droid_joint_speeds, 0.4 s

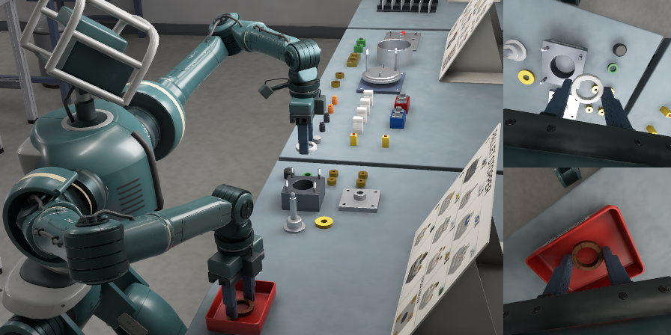R joints 118 45 -115 122 -76 76 -91, 373 -167 20, 0 0 -100, 30 95 0, 46. L joints -44 118 60 112 113 -93 47, 394 298 122, 0 0 -100, -5 100 0, 46. Torso joints 281. Base. Camera 798 -1342 943, -28 84 -46, 96 28 -7

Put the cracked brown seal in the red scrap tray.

[0.00, 0.00, 0.00, 0.00, 0.00, 0.00, 0.00, 0.48, 0.00, 0.00, 0.00, 0.00, 0.00, 0.00, 0.00, 0.67, 0.000, 0.000, 0.000, 0.000]
